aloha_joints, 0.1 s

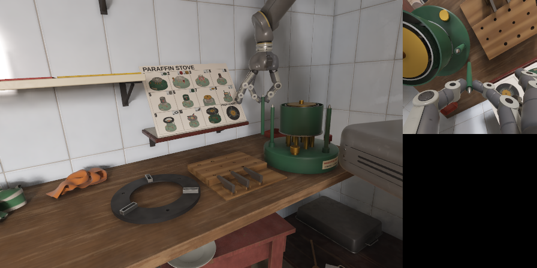R joints -9 26 3 92 -21 70 -82, 634 117 254, 5 0 -100, 25 97 1, 7, tips 0 -17 175, 30 96 176, 0 13 177, -30 100 175. Torso joints 804. Base. Camera -228 487 355, 96 -12 -25, -14 -99 -6
[-0.165, 0.460, 0.051, 1.600, -0.370, 1.217, -1.430, 0.05, 0.000, -0.017, 0.175, 0.030, 0.096, 0.176, 0.000, 0.013, 0.177, -0.030, 0.100, 0.175, 0.804, 0.000, 0.000, 0.000]

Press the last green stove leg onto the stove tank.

[-0.171, 0.462, -0.012, 1.584, -0.347, 1.234, -1.373, 0.00, 0.000, 0.001, 0.167, 0.030, 0.095, 0.176, 0.000, -0.016, 0.162, -0.030, 0.100, 0.175, 0.804, 0.000, 0.000, 0.000]
